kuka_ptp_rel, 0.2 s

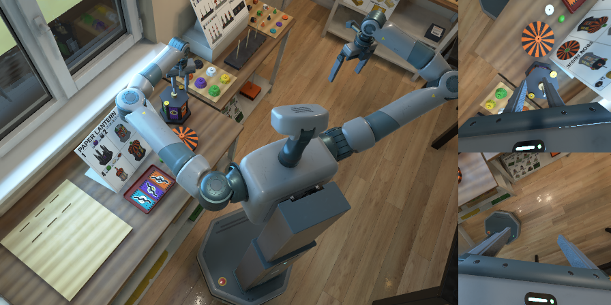R joints 13 112 12 120 -58 100 -148, 360 -483 476, 0 0 -100, 0 -100 0, 128. L joints 94 24 -93 80 -87 89 -129, 698 129 252, 1 1 -100, 8 100 1, 44. Torso joints 735. Base. Camera -291 456 1490, 42 -28 -87, -41 -91 9

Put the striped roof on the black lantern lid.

R: PTP_REL {A1 -0.11, A2 0.20, A3 0.17, A4 -0.17, A5 0.18, A6 0.03, A7 -0.10}
L: PTP_REL {A1 -1.46, A2 3.92, A3 -1.63, A4 8.01, A5 -1.79, A6 -2.99, A7 12.03}
SET_torso({t1 -1.6})
